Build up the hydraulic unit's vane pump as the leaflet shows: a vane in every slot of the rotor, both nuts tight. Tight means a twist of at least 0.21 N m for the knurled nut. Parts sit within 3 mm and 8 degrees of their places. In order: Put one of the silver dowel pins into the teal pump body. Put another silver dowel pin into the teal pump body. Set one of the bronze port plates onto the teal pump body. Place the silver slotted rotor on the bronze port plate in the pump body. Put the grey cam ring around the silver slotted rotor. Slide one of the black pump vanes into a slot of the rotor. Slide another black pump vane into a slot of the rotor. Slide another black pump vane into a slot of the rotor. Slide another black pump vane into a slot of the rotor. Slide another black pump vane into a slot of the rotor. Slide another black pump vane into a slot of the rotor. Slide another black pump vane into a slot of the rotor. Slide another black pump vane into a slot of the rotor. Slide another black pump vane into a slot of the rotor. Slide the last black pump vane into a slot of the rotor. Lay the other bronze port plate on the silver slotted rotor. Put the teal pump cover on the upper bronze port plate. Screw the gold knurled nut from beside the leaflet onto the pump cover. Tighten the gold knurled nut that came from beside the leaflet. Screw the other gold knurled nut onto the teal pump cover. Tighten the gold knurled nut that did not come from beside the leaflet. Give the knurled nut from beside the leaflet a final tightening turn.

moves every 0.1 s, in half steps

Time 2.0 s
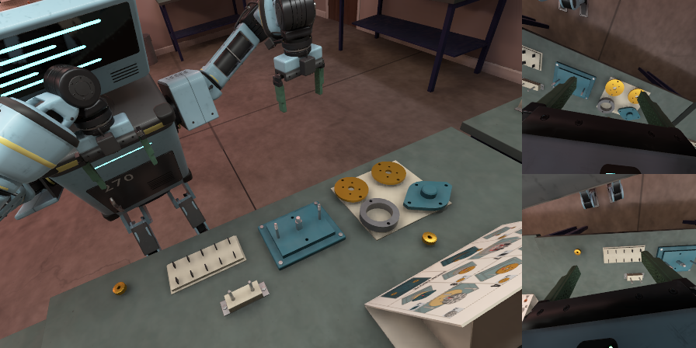C542 R407598368500600500585500553110e361573314 L512597419500600500585500553110e489561490

hold
L499502498
L498504494
L493512481500502500500
L487522464500504500500
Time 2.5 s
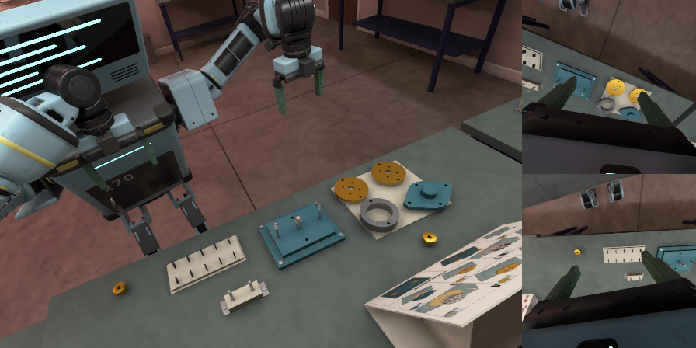C542 R407598368500600500585500553110e361573314 L511598417500600500585500553110e490561489

L482532451500506500500
L477540438500506500500
L477544432500506500500
L473546429498508501500
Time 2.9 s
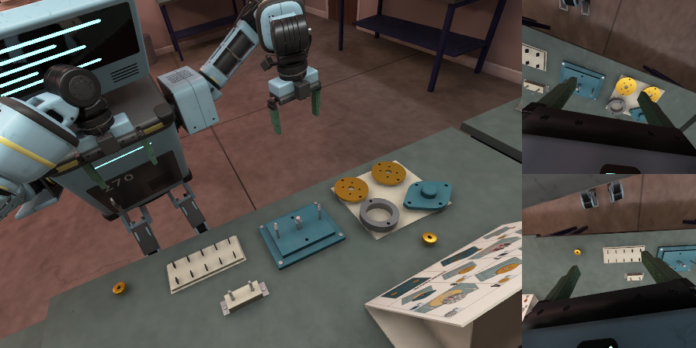C542 R407598368500600500585500553110e361573314 L507606404500600501587500549110e491556480

L473546429498508501500
L473546429498506501500
L473546429498506501500
L473548429497508499500
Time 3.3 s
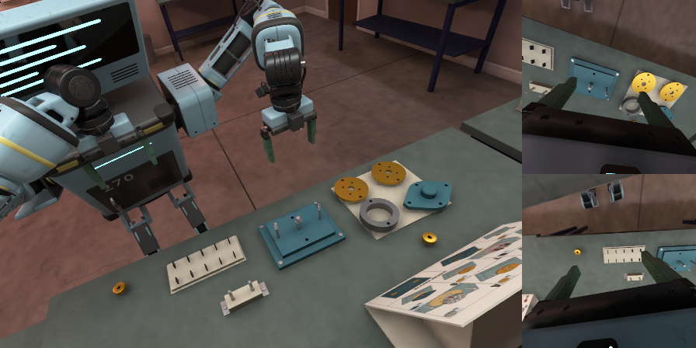C542 R407598368500600500585500553110e361573314 L501616389500600500590500545110e493551465

L475546428497508499500
L476542430498506501500e511504426
L478538436500506500500e513514433
L482534447500506500500e513518444
